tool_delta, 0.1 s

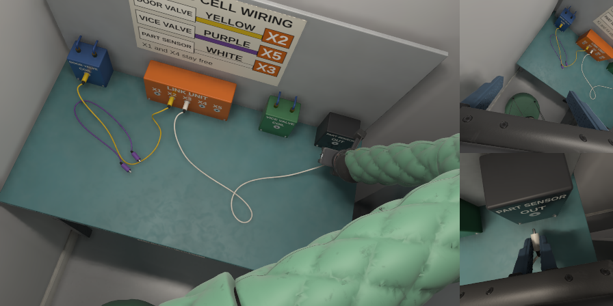R 436 1036 396, 11 89 44, 97 0 -24, 13. L -443 578 135, 4 90 43, 98 -11 14, 110. Camera 1106, 11 93 35, 99 -12 0

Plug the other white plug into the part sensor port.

R510504506500499501488 L500500500500500500500
